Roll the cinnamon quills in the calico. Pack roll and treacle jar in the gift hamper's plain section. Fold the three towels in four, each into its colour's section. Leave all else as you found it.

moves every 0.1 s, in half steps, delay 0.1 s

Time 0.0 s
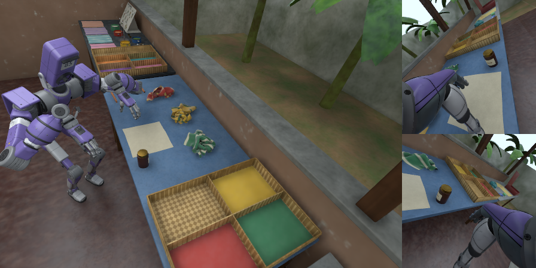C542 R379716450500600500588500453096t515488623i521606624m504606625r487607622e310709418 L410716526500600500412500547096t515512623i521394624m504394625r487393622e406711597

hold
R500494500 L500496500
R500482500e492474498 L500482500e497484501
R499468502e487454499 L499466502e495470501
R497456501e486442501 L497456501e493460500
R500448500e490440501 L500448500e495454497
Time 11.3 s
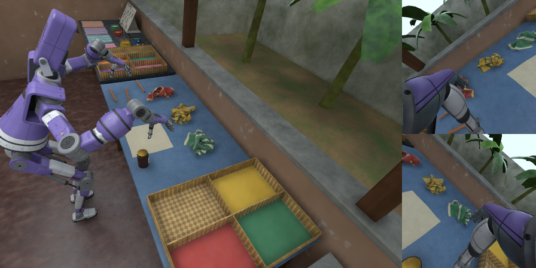C542 R465692461504600500579497562096t515488623i521606624m504606625r487607622e388672407 L385686590500600500411500455096t515512623i521394624m504394625r487393622e323683624

R492500490500506507500
hold
R500500500
hold
hold
L498504503t500497501i500503501m500503500r500503500
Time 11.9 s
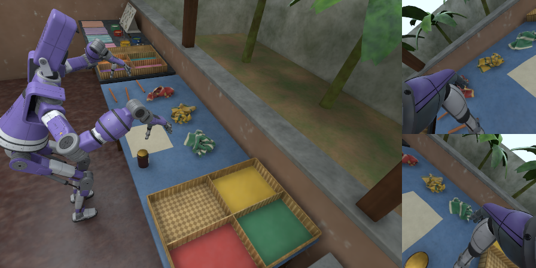C542 R463692460500600500580500559096t515488623i521606624m504606625r487607622e388672407 L385686590500600500411500455096t515512623i521394624m504394625r487393622e323683624

L492510509t500495501m500502500r500506500e476494509
L486516520t500498501i500502501m500502500r500502500e455488518
L481522528500498500500t500495500i500505500m500505500r500505500e441486521
L475532534t500495500i500505500r500505500e424484523
L470538540500498500500t500494500i500505500m500507500r500505500e412486520
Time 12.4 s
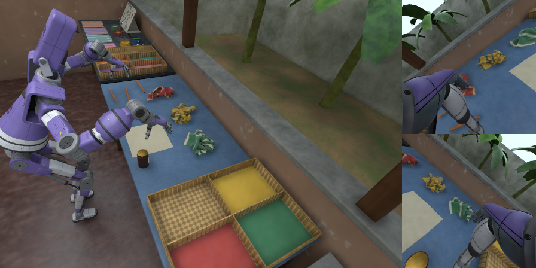C542 R463692460500600500580500560096t515488623i521606624m504606625r487607622e388672407 L382690594500600500411500455092t515507624i521401626m504398625r488399622e314681627

L465542544t500494500i500504498m500505500r500505500
L462548549500498500500t500494500i500502498m500505500r500505500
L459554555500496500500t500494500i500502498m500505500r500505500
L458556556t500494500i500505499m500505500r500505500
L458556556500496500500t500494500i500504500m500505500r500505500
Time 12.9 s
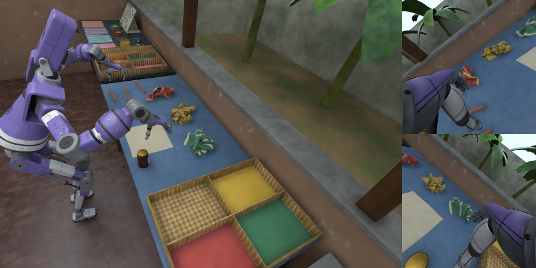C542 R463692460500600500580500560096t515488623i521606624m504606625r487607622e388672407 L371705609500600500412500453073t515496624i521409626m504407625r488408622e284678630

L458556556t500494500i500504500m500505500r500505500
L457560558500496500500t500495500i500505500m500505500r500505500
L458562556t500495500m500507500r500505500
L461560551t500495500i500504500m500505500r500505500
L463558548498498499500t500496500i500505500m500507500r500505500
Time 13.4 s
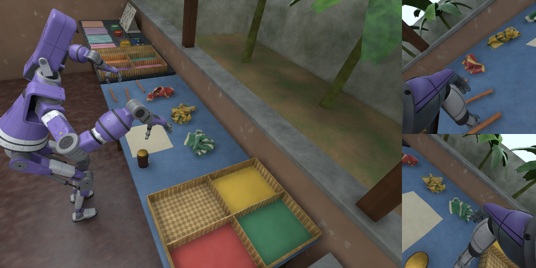C542 R463692460500600500580500560096t515488623i521606624m504606625r487607622e388672407 L360719622499600500413500451059t515489624i521416625m504415625r488415622e267670626

L468554544t500496500i500505500r500505500
L471552538501498498500t500496500i500507500m500507500r500507500
L477548528t500496500r500505500
L482546522500498500500t500497500i500505500m500505500r500505500
L486542515t500497500i500504500m500504500r500504500
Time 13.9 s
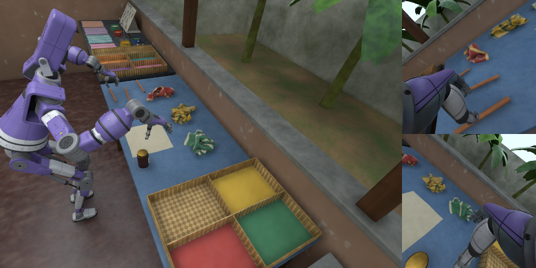C542 R463692460500600500580500559096t515488623i521606624m504606625r487607622e388672407 L352734633500600500414500449043t515483624i521424626m504424625r488424622e259663623

L490540513t500497500
L490540508i500502500m500501500r500502500
L491540507t500492499i500505499m500502499
L491538507t500499500i500501500m500501500
L494534506t500498500i500501500
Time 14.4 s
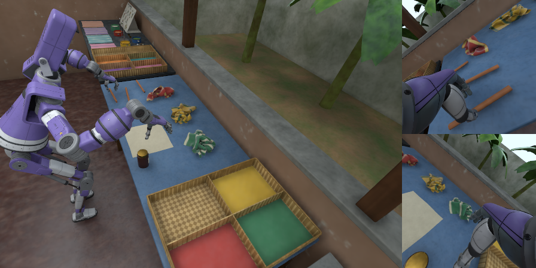C542 R463692460500600500580500559096t515488623i521606624m504606625r487607622e388672407 L350744635500600500414500449034t515477624i521430625m504428625r488427622e260664623

L495524504t500502501i500498501
L499516502
L499508502t500501500i500499500
hold
hold
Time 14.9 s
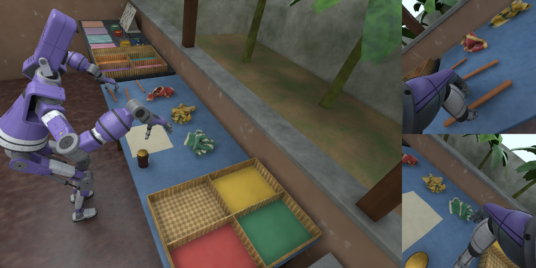C542 R463692460500600500580500559096t515488623i521606624m504606625r487607622e388672407 L349749636500600500414500449036t515479624i521428626m504428625r488427622e261666624

hold
L500506500t500499500i500501500r500501500
L499512497t500498500i500502500m500502500r500502500
L499518495t500496500i500503500m500501500
L499522495502500501500t500499500m500502500r500502500
L499520497t500498500i500502500
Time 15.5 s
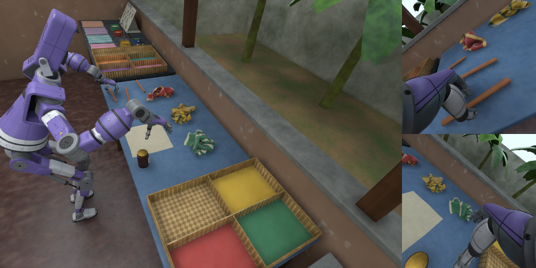C542 R463692460500600500580500559096t515488623i521606624m504606625r487607622e388672407 L349752635500600500414500449031t515476624i521431626m504429625r488429622e262668624

L499516497t500494499i500504499m500503500
Lt500499500i501500500m500501500
Lt500501500i500499500
L500500500
Li500498500
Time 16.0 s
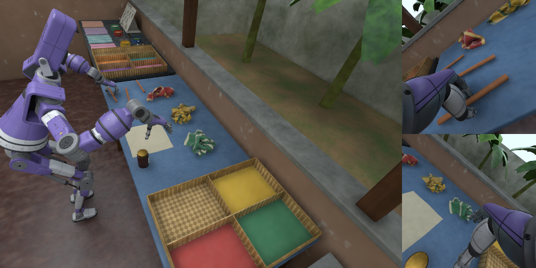C542 R463692460500600500580500559096t515488623i521606624m504606625r487607622e388672407 L349754635500600501414500449028t515475624i521432625m504431625r488430622e262669624

Lt500498500i500502500m500503500r500503500
Lt500496500i500504500m500505500r500505500
hold
Lt500496500i500505500m500505500r500505500
Lt500497500i500505500m500505500r500505500
Lt500497500m500505500r500505500
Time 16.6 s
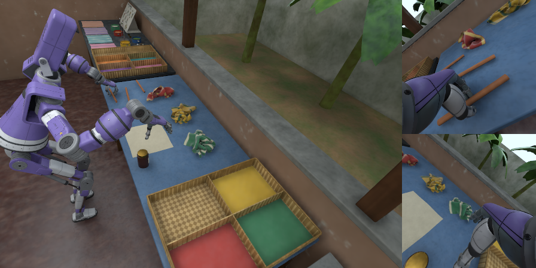C542 R463692460500600500580500559096t515488623i521606624m504606625r487607622e388672407 L349754635500600501414500449019t515471624i521436625m504437625r488436622e262669624

Lt500497500i500505500m500505500r500505500
Lt500499500i500505500m500503500r500505500
L501496498t500501500i500505500m500500499r500505500
L504488498t500497499i500501499m500501499r500505500
L506476497t500491498i500502499m500502499
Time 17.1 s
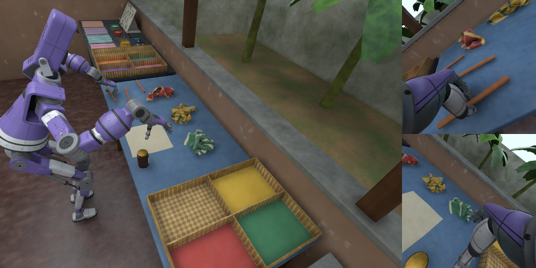C542 R463692460500600500580500559096t515488623i521606624m504606625r487607622e388672407 L349753635500600500414500449015t515472625i521442626m504441625r488443622e262669624

L506468497t501485496i500504498m500504499r500501500
L507464495t500485496i500507498r500502499
L507466495i500508497m500504499
L506474497
L504482498
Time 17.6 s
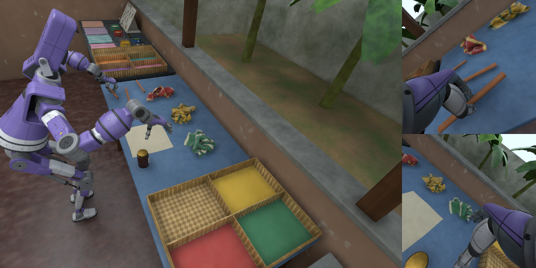C542 R463692460500600500580500559096t515488623i521606624m504606625r487607622e388672407 L351745634500600501414500449012t516469624i521441625m504442625r487444622e261666624

L502490497t500487496
hold
hold
hold
L505500496
L510498487
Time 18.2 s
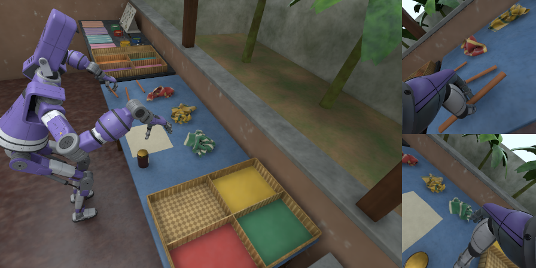C542 R463692460500600500580500559096t515488623i521606624m504606625r487607622e388672407 L351743633500600501414500449012t516469624i521441625m504442625r487444622e261665624

L517496475
L525496466
L533496455
L539494449
L544494440500502500500t499488496m500504498
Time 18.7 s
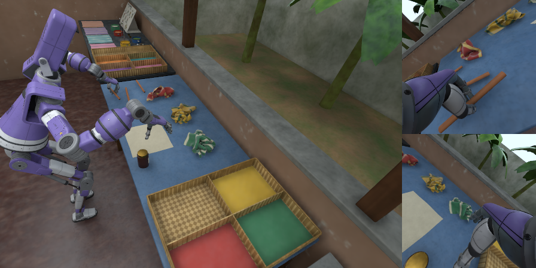C542 R463692460500600500580500559096t515488623i521606624m504606625r487607622e388672407 L358742624500600501414500449012t516469624i521441625m504442625r487444622e265671625

L549496432e556556512
L554494427500502500500
L557492422
L556494419500502500500
L557494422
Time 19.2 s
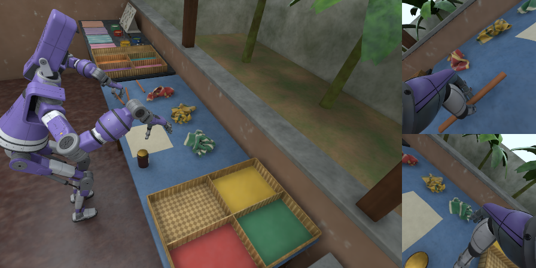C542 R463692460501600500580500559096t515488623i521606624m504606625r487607622e388672407 L372741605500600500413500450012t516469624i521441625m504442625r487444622e280687628

L557496422500502500500
L557498422e596548478
L551498428500502500500
L548498433
L545502436500502500500
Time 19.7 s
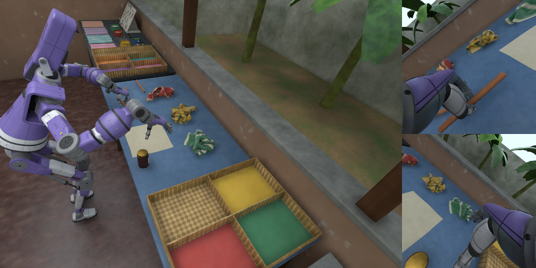C542 R464692460500600500580500559096t515488623i521606624m504606625r487607622e388672407 L386740585500600500412500452012t516469624i521441625m504442625r487444622e305701623

L546504434
L548504431
L552504426e582518451
L552506426501502498500e576512449
L554508423e574512441
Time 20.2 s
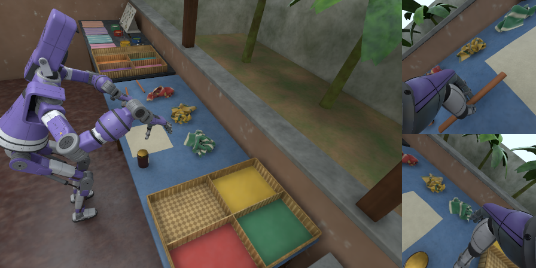C542 R463692460500600500580500559096t515488623i521606624m504606625r487607622e388672407 L399741567500600501412500452012t516469624i521441625m504442625r487444622e326708612

L555510421500502500500e570512436
L556510419e568508431
L555510421e562504430
L555510421499502497500e556500428
L553510422
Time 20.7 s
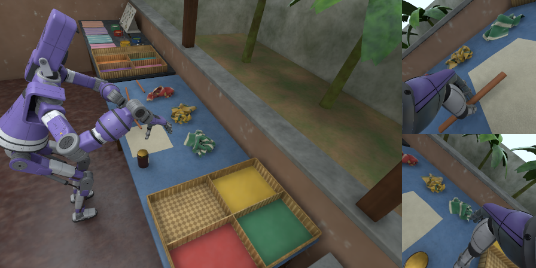C542 R463692460501600500580500559096t515488623i521606624m504606625r487607622e388672407 L416744544500600501411500454012t516469624i521441625m504442625r487444622e348711590

L550510427t498487496i499507498r501503499
L546510434500502500500
L543510439e535486440
L540508444e535472451
L536508450e535462460
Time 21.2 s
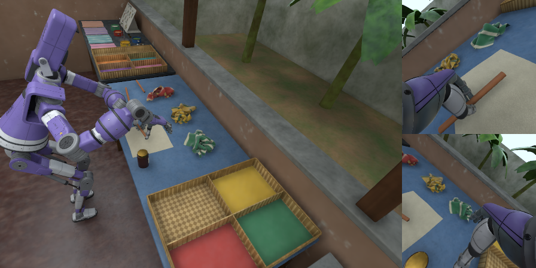C542 R463692460500600500580500559096t515488623i521606624m504606625r487607622e388672407 L427746528499600501411500455012t515469624i521441625m504442625r488445622e356709576

L530506457e530462469
L522506466e522468474
L514504476498502499500e516476481
L509502484e509484489
Le505492496
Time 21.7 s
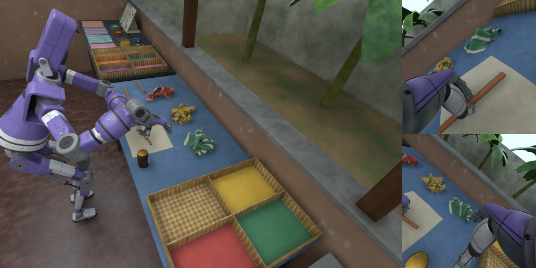C542 R463692460500600500580500559096t515488623i521606624m504606625r487607622e388672407 L433748518500600501411500455012t515469624i521441625m504442625r488445622e364700567

hold
L500500500
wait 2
L500504500
L500508500500504500500
L502512501500506500500
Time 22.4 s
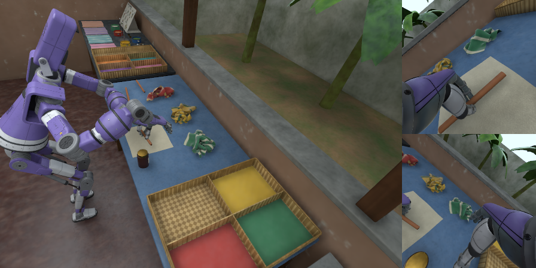C542 R463692460500600500580500559096t515488623i521606624m504606625r487607622e388672407 L434748518500600500410500456012t515469624i521441625m504442625r488445622e364699566

L502514501500508500500
L502516501500510500500
L502516501500510500500
L502512501500508500500
L501508498
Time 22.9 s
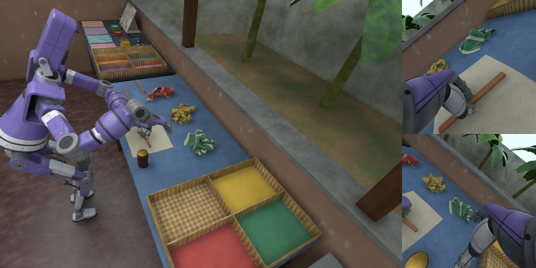C542 R463692460500600500580500559096t515488623i521606624m504606625r487607622e388672407 L434752518500600501407500463012t515469624i521441625m504442625r488445622e363701568

L500506500500502500500
Lt498488497m501505498r500502499
L500500500
hold
Lt499490498i500505499m500503499
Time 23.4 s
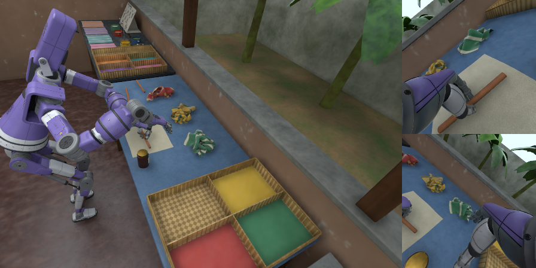C542 R463692460500600500580500559096t515488623i521606624m504606625r487607622e388672407 L434753518500600501407500464012t515470624i521441625m505443625r488445622e363701568

Lt500496499i500501500m500501500r500501500
Lt500500499i500499500m500499500r500499500
Lt500501500i500499500m500499500r500498500
Lt500502500i500498500m500498500r500498500
Lt500502500i500497500m500497500r500497500
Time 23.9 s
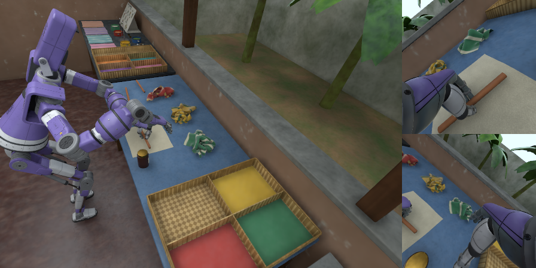C542 R463692460500600500580500559096t515488623i521606624m504606625r487607622e388672407 L434753518500600501407500464016t515472625i521440626m505441625r488443622e363701568

Lt500505500i500493500m500493500r500493500
Lt500503500m500493500r500491500
Lt500501500r500492500
Lr500495500
Lt500499500
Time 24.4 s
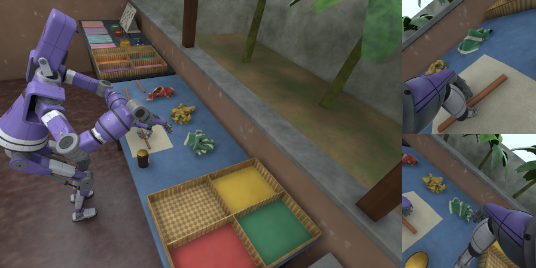C542 R463692460500600500580500559096t515488623i521606624m504606625r487607622e388672407 L434753518500600501407500464026t515475624i521433626m505434625r488434622e363701568

Lm500499500
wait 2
L500492500
L499484502
L498472503
L498466503
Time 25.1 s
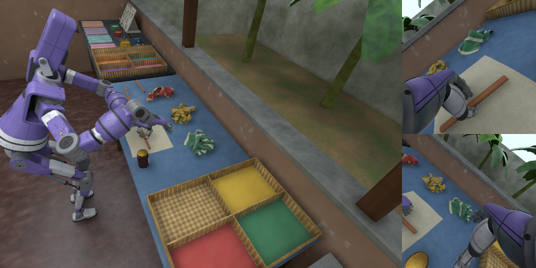C542 R463692460500600500580500559096t515488623i521606624m504606625r487607622e388672407 L434751518500600501407500464026t515474624i521433626m504433625r488432622e363701568

L500466504e507476511
L499472506e508474514
L494478515e504480521
L488484525i500499500m500499500r500499500e496488530
L482486538e490486545
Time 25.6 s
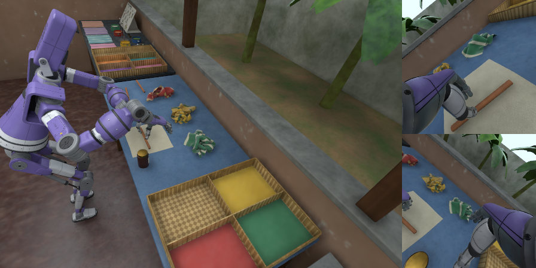C542 R464692460500600500580500559096t515488623i521606624m504606625r487607622e388672407 L433743521500600501407500464026t515474624i521433626m504433625r488432622e364696572

L476486553t500501500r500499500e485488558
L470488568e473494570
L463488578i500499500m500499500r500499500e463496578
L459490585e455496580
L456492590t500501500r500499500e447496583
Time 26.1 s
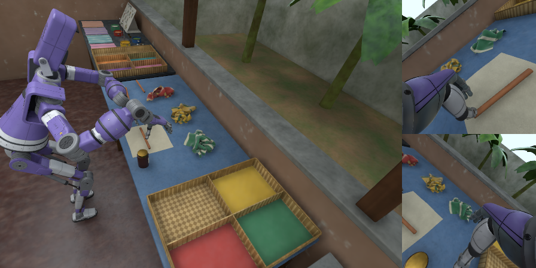C542 R463692460500600500580500560096t515488623i521606624m504606625r487607622e388672407 L425740537500600501407501464028t515475624i521431626m504431625r488431622e359694588

L453492596e439492585
L455494597i500499500m500499500r500499500e436490578
L456494599t500501500e428488576
L455496597t500501500r500499500e423488568
L457498593e420486562
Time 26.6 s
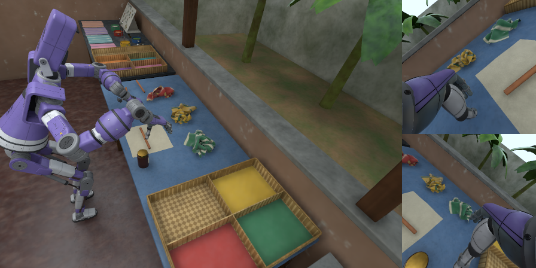C542 R464692460500600500580500560096t515488623i521606624m504606625r487607622e388672407 L412738566500600501407501464031t515476624i521430626m504430625r488429622e338691614

L458498587
L462498584
L462500584
L459500590
L456502595e414476533
